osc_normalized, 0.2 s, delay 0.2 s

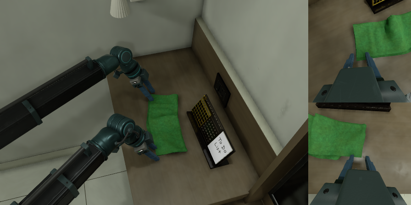R 699 -316 810, 29 -32 -90, -74 -67 0, 36. L 928 -166 813, 18 -43 -89, -91 -40 1, 36. Camera 309 -543 1706, 52 31 -80, 50 -86 0

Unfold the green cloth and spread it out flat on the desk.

[0.000, 0.001, -0.002, 0.000, 0.000, 0.000, 0.10, 0.000, -0.004, 0.000, 0.009, 0.009, -0.002, 0.11]
